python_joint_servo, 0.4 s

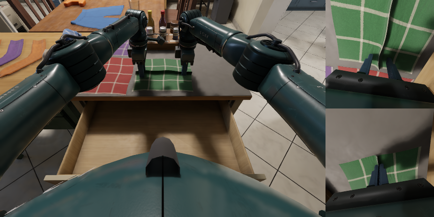R joints 82 -2 -83 23 -100 86 -64, 636 -94 763, 0 0 -100, -100 3 0, 2. L joints 82 -8 -74 12 72 -86 -73, 641 90 763, 0 0 -100, -100 2 0, 39. Torso joints 261. Base. Head 0 52. Camera 103 0 1182, 62 0 -79, 0 -100 0
right.servo_j([1.434, -0.035, -1.441, 0.393, -1.750, 1.499, -1.118])
right.gripper.move(0.002)
left.servo_j([1.433, -0.134, -1.294, 0.203, 1.251, -1.496, -1.265])
left.gripper.move(0.039)
torso.move(0.261)
base.move(0.000, 0.000, 0.000)
head.move(0.000, 0.908)

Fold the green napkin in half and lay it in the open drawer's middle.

right.servo_j([1.435, -0.045, -1.441, 0.372, -1.749, 1.497, -1.129])
right.gripper.move(0.005)
left.servo_j([1.435, -0.166, -1.292, 0.131, 1.251, -1.476, -1.294])
left.gripper.move(0.034)
head.move(0.001, 0.908)
